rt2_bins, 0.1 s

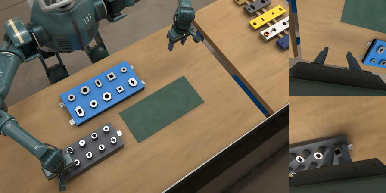R 581 -315 61, 0 0 -100, 2 -100 0, 24. L 360 379 157, 0 0 -100, 1 -100 0, 60. Base. Camera 882 -210 1253, -31 27 -91, 53 84 6

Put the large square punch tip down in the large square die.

0 128 128 131 128 128 128 254 128 128 128 128 128 128 117 128 128 128
